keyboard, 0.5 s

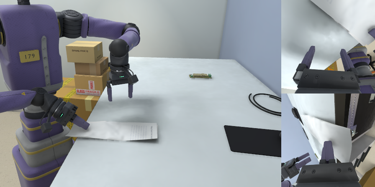R -185 411 670, 82 57 -6, -57 82 3, 0. L -72 345 769, 0 100 0, -91 0 -41, 68. Camera 1176, 0 40 92, 100 -1 0

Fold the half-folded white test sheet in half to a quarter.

R> a1 k1 l10 L> a31 f12 s17 i2 e13 x39
